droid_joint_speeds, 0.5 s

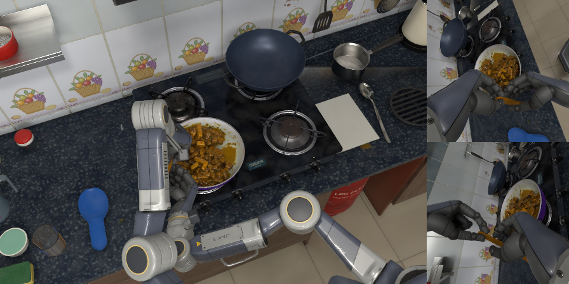R joints -29 90 -107 51 19 -94 -142, 622 167 305, 95 29 13, 32 -86 -39, 18, tips 15 29 125, 21 62 125, 4 62 125, -12 61 122, -28 67 109. L joints 9 101 -50 32 69 -106 -51, 630 154 342, -3 39 -92, -32 87 37, 0, tips 15 -40 125, 23 -55 125, 6 -55 125, -10 -43 56, -22 -42 51. Torso joints 601. Base. Camera 42 237 1351, 50 -17 -85, -36 -93 -2

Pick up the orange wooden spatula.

[0.00, 0.00, 0.00, 0.00, 0.00, 0.00, 0.00, 1.00, -0.001, 0.015, 0.000, 0.000, -0.017, 0.000, 0.000, -0.016, 0.000, 0.000, -0.012, -0.001, 0.000, -0.020, 0.000, 0.00, 0.00, 0.00, 0.00, 0.00, 0.00, 0.00, 1.00, 0.000, 0.000, 0.000, 0.000, 0.000, 0.000, 0.000, 0.000, 0.000, 0.000, 0.000, 0.000, 0.000, 0.000, 0.000, 0.000, 0.000, 0.000, 0.000]
